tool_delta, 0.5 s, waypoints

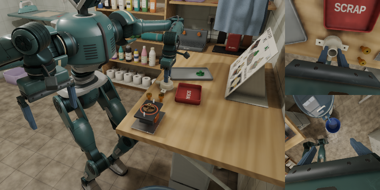R -244 346 446, 0 100 0, -65 0 -76, 110. L 126 498 933, -1 100 0, -41 -1 -91, 29. Base. Camera 560, 0 54 84, 100 0 0

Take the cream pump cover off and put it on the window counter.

R500500500 L500499509500500500490 B500500500
